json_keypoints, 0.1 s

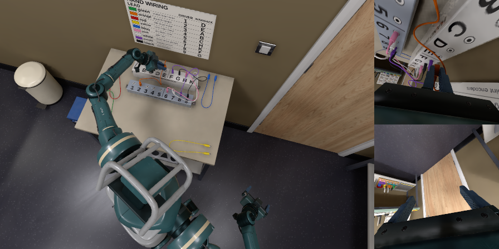R 410 -329 99, 71 0 -71, 0 100 0, 110. L 546 538 122, 60 -38 -71, 54 84 0, 12. Base. Camera 63 -134 1344, 26 24 -93, 74 -68 3
{"right": {"points": [325.1, -329.5, 183.3, 410.3, -394.2, 98.5, 409.8, -264.2, 98.5]}, "left": {"points": [474.0, 584.2, 207.1, 554.2, 551.9, 122.4, 537.0, 524.9, 122.4]}, "base": [0.0, 0.0, 0.000]}

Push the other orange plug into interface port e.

{"right": {"points": [325.0, -329.5, 183.3, 410.2, -394.2, 98.6, 409.7, -264.2, 98.5]}, "left": {"points": [474.2, 583.6, 197.3, 551.2, 546.7, 112.4, 540.5, 529.8, 112.3]}, "base": [-0.1, 0.2, 0.000]}
